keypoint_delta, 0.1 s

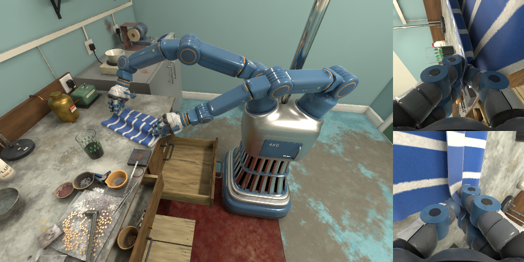R -389 530 715, -31 79 -53, -40 -61 -68, 0, tips 0 -4 116, 17 9 120, -18 6 119. L -171 537 578, -95 25 -19, 25 97 5, 0, tips 0 12 116, 17 -1 116, -17 -2 116. Camera 1342, 0 69 73, 100 -1 0

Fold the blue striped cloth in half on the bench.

R506504516507503502508504501t500509495i497494497m503496498 L507500515503509502502510501t500497499i498501498m502502499
